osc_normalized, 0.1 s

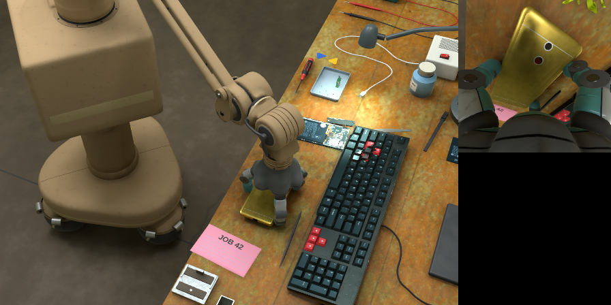R 285 -686 26, 0 0 -100, 70 -71 0, 98, tips 0 -64 119, 49 28 120, -51 29 120. Camera -65 -1401 1080, 21 62 -75, 94 -35 -2

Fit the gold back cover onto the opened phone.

[-0.001, 0.002, 0.001, 0.000, 0.000, 0.000, -0.26, 0.000, 0.000, 0.000, 0.000, 0.000, 0.000, 0.000, 0.000, 0.000]
